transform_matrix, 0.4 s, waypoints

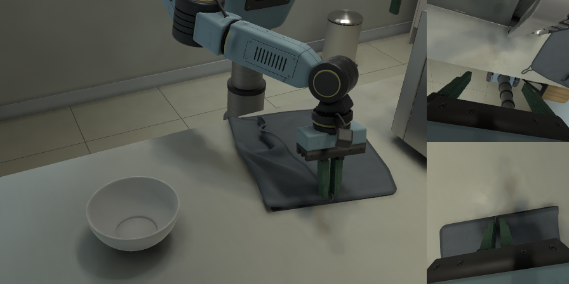R 653 -189 1038, 24 -6 -97, -20 -98 1, 10. L 409 189 1251, 0 0 -100, 0 -100 0, 110. Camera 1168 -666 1621, -74 35 -58, 42 91 0
right matrix: 0.950 -0.198 0.243 0.653 -0.190 -0.980 -0.055 -0.189 0.249 0.006 -0.968 1.038; gripper: 0.010
left matrix: 1.000 0.000 0.000 0.409 0.000 -1.000 0.000 0.189 0.000 0.000 -1.000 1.251; gripper: 0.110

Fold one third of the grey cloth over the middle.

right matrix: 0.950 -0.198 0.243 0.652 -0.190 -0.980 -0.054 -0.182 0.248 0.005 -0.969 1.052; gripper: 0.033
left matrix: 1.000 0.000 0.000 0.409 0.000 -1.000 -0.001 0.189 0.000 0.001 -1.000 1.251
